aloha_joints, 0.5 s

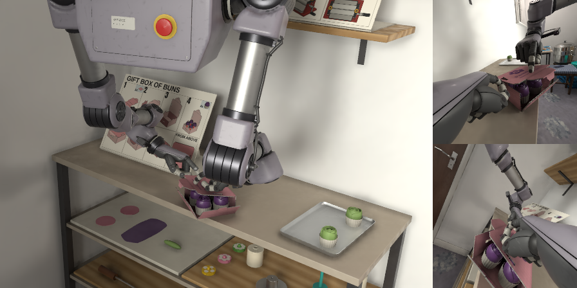R joints -23 -6 104 55 -64 -80, 283 -57 66, 12 38 -92, 47 79 39, 0, tips 32 78 94, 26 110 121, 5 40 64, -11 38 58, -27 36 55. L joints 12 -3 64 52 -87 -71, 372 67 40, -38 -33 -86, -33 92 -21, 0, tips 33 -78 95, 26 -110 121, 5 -40 63, -11 -38 58, -27 -36 55. Torso joints 680. Base. Camera -1046 -421 764, 90 24 -36, 28 -96 4
[0.217, -0.055, 1.109, 0.912, -1.516, -1.238, 0.00, 0.033, -0.078, 0.095, 0.026, -0.110, 0.121, 0.005, -0.040, 0.063, -0.011, -0.038, 0.058, -0.027, -0.036, 0.055, -0.406, -0.109, 1.819, 0.963, -1.125, -1.394, 0.00, 0.032, 0.078, 0.094, 0.026, 0.110, 0.121, 0.005, 0.040, 0.064, -0.011, 0.038, 0.058, -0.027, 0.036, 0.055, 0.680, 0.000, 0.000, 0.000]

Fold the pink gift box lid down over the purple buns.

[-0.032, -0.049, 1.582, 0.864, -1.443, -1.279, 0.00, 0.033, -0.078, 0.096, 0.026, -0.110, 0.122, 0.005, -0.040, 0.063, -0.011, -0.038, 0.058, -0.027, -0.036, 0.055, -0.405, -0.110, 1.819, 0.961, -1.127, -1.394, 0.00, 0.032, 0.078, 0.095, 0.026, 0.111, 0.121, 0.005, 0.040, 0.064, -0.011, 0.038, 0.058, -0.027, 0.037, 0.055, 0.680, 0.000, 0.000, 0.000]
